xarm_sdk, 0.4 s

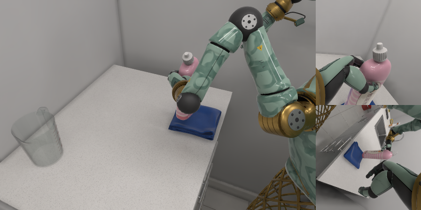R 429 19 261, 54 7 -84, -36 92 -16, 18, tips 13 18 104, 13 60 105, 6 37 62. L 357 285 224, 49 -79 -37, -85 -53 0, 44, tips 12 -16 104, 17 -73 107, 3 -72 105. Camera -196 599 632, 72 -27 -64, -36 -93 -1
right.set_servo_cartesian([429.4, 19.1, 261.2, -169.0, 31.5, -152.6])
right.set_gripper_position(191)
right.move_thumb(12.7, 17.8, 104.1)
right.move_index(12.9, 60.5, 105.2)
right.move_middle(5.7, 36.7, 62.0)
left.set_servo_cartesian([357.5, 284.5, 224.3, 179.5, -68.4, -57.5])
left.set_gripper_position(465)
left.move_thumb(12.0, -15.8, 104.4)
left.move_index(16.7, -72.7, 107.4)
left.move_middle(2.9, -72.3, 105.4)

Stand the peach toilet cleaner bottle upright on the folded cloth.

right.set_servo_cartesian([429.3, 18.8, 261.2, -169.0, 31.6, -152.6])
right.set_gripper_position(197)
right.move_thumb(12.2, 18.2, 104.5)
right.move_index(12.8, 60.3, 105.1)
right.move_middle(5.6, 36.7, 62.4)
left.set_servo_cartesian([366.6, 247.8, 204.2, 179.5, -68.5, -62.3])
left.set_gripper_position(308)
left.move_thumb(17.4, -54.4, 88.1)
left.move_index(16.3, -52.6, 106.2)
left.move_middle(3.4, -50.4, 100.2)
